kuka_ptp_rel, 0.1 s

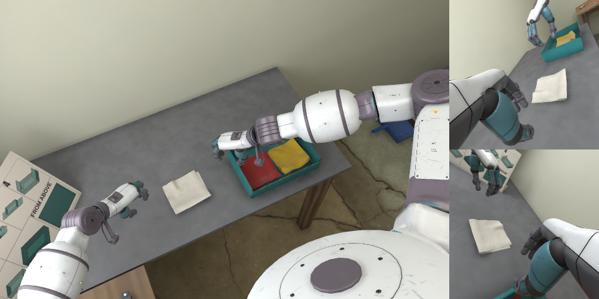R joints 112 56 -115 112 53 -30 39, 680 -169 874, 5 5 -100, 78 62 7, 51, tips 21 22 153, 30 94 155, 6 94 154. L joints 74 56 -69 98 96 -35 -38, 713 185 836, 12 -21 -97, -48 85 -24, 38, tips 21 -29 153, 30 -87 155, 6 -87 155. Torso joints 482. Base. Camera 112 144 2007, 46 -24 -85, -51 -86 -4

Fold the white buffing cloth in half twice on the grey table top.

R: PTP_REL {A1 -1.33, A2 -0.43, A3 1.53, A4 0.84, A5 -3.13, A6 -2.47, A7 3.78}
R: GRIP(51.2)
L: PTP_REL {A1 -0.05, A2 -0.01, A3 0.03, A4 -0.06, A5 0.05, A6 0.00, A7 -0.09}
